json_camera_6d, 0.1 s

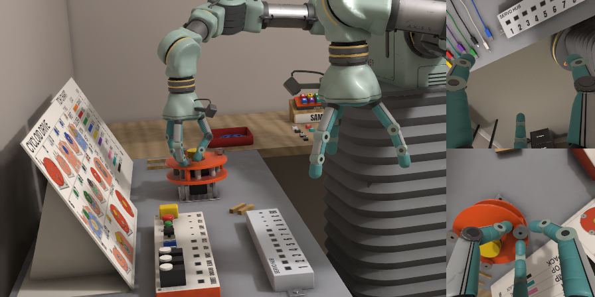R -83 20 1595, 5 97 24, -96 11 -25, 32, tips 0 -24 146, 21 12 147, -21 12 147. L 199 15 1112, 6 97 24, -21 -22 95, 142, tips 0 82 147, 71 -41 147, -71 -41 147. Base. Camera 494, -6 -97 -23
{"right": {"position": [-0.083, 0.020, 1.595], "rotation": [0.268, 0.215, -0.939, -0.962, 0.113, -0.248], "gripper": 0.032, "thumb": [0.000, -0.024, 0.146], "index": [0.021, 0.012, 0.147], "middle": [-0.021, 0.012, 0.147]}, "left": {"position": [0.199, 0.015, 1.112], "rotation": [-0.977, 0.103, -0.189, -0.207, -0.219, 0.953], "gripper": 0.142, "thumb": [0.000, 0.082, 0.147], "index": [0.071, -0.041, 0.147], "middle": [-0.071, -0.041, 0.147]}, "base": [0.000, 0.000, 0.000]}

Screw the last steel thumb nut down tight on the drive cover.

{"right": {"position": [-0.083, 0.019, 1.595], "rotation": [0.267, 0.215, -0.939, -0.962, 0.113, -0.247], "gripper": 0.031, "thumb": [0.000, -0.022, 0.147], "index": [0.019, 0.011, 0.147], "middle": [-0.019, 0.011, 0.147]}, "left": {"position": [0.199, 0.015, 1.112], "rotation": [-0.977, 0.104, -0.188, -0.207, -0.218, 0.954], "gripper": 0.142, "thumb": [0.000, 0.082, 0.147], "index": [0.071, -0.041, 0.147], "middle": [-0.071, -0.041, 0.147]}, "base": [0.000, 0.000, 0.000]}
